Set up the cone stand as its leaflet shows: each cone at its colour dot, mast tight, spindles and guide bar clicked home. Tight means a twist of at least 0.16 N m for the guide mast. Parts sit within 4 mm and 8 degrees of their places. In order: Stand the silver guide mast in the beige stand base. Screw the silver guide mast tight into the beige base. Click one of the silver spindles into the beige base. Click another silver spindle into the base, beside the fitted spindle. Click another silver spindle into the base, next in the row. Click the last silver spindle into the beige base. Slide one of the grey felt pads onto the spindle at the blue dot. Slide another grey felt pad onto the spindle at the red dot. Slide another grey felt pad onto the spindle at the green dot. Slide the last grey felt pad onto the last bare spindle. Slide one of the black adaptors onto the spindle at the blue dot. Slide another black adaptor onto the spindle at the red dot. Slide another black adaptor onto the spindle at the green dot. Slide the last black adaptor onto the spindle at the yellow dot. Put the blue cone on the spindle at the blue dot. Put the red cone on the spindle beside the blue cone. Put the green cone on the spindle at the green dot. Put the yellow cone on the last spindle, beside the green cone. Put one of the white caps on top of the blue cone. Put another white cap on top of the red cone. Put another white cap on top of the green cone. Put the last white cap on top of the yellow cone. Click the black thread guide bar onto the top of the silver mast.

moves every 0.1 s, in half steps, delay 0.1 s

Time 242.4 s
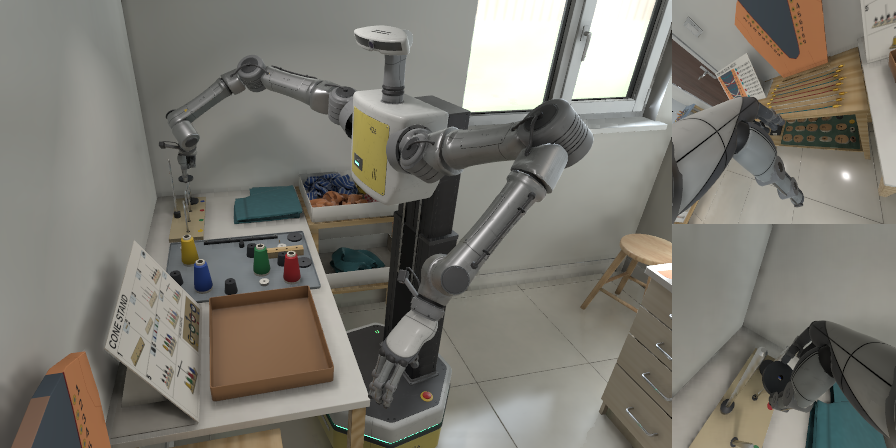C529 R351691690490599498478500598034t513514634i517581635m507547573r489545565e426591696 L535682425500600500566500575104t509510633i525388635m506387635r489387631e605568467

Rt498504500
R502504501t498504500
R501514503t498505499
R501520503t498505499
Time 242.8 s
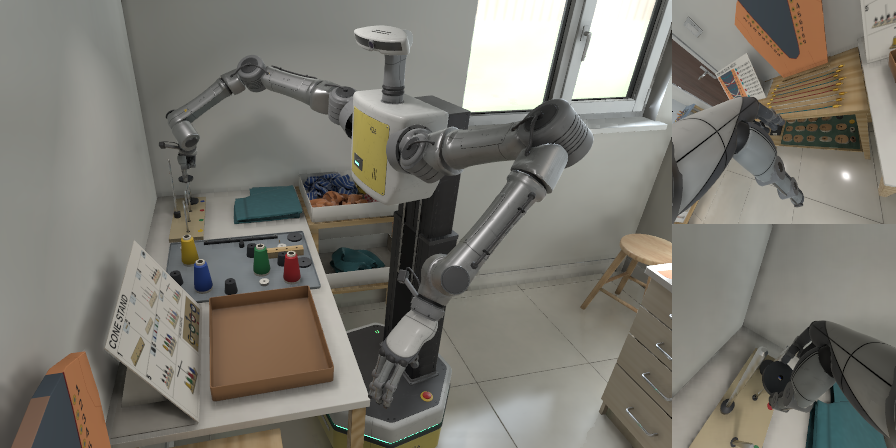C529 R351691690490599498478500598034t513514634i517581635m507547573r489544565e426591696 L535682425500600500566500575104t509510633i525388635m506387635r489387631e605568467

R502520501t498505499
R502522501500500504500t498505500
R503528502497500512500t498505500
R506534501495500516500t498505500
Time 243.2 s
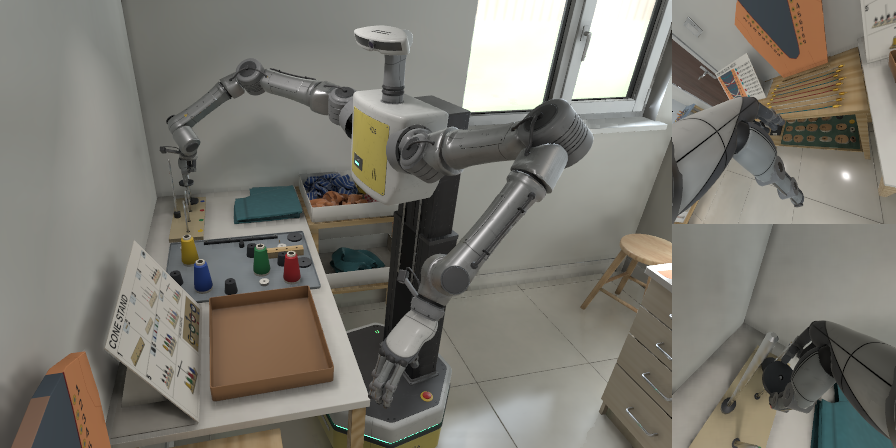C529 R351695690490599498478500598034t513514634i517581635m507547573r489545565e425594695 L534682425500600500566500575104t509510633i525388635m506387635r489387631e605568467

R506540501497500517500t498505499
R506542501498500515500t498505499
R506542501498500515500t498505499
R503542502497500517500t498505500
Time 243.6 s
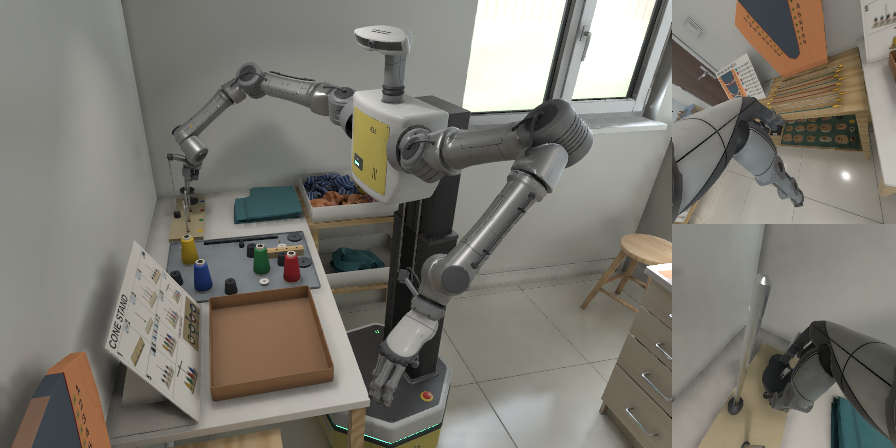C529 R351704690479598495478500598034t513515634i517581635m507547573r489545565e425598695 L535682425500600500566500575104t509510633i525388635m506387635r489387631e605568467

R503542502496500514500t498505500
R504548500496500510500t498505500
R504558500499500506500t498505499
R502558501t498505499e485542472
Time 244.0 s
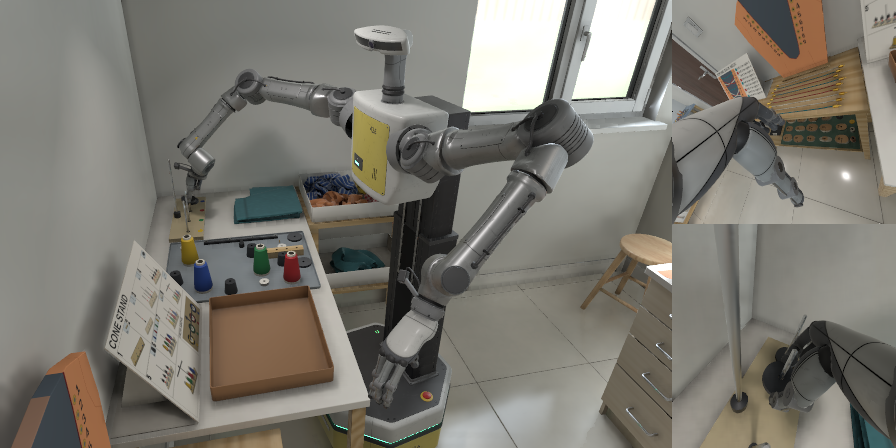C529 R351715690468594492478500598033t513515634i517581635m507547573r489544565e424604694 L535682425500600500566500575104t509510633i525388635m506387635r489387631e605568467

R502548501t498505499
R502530501t498504500
Rt498504500
Rt498505500
